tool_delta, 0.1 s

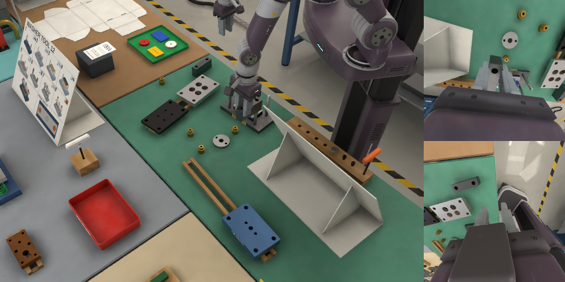R 57 946 1466, 0 100 0, 71 0 70, 30. L 105 947 1005, -1 100 -1, -66 0 76, 26. Base. Camera 1974, 0 74 67, 100 0 0

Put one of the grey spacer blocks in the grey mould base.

R500500500500500500500 L447517497500498496474 B500500500
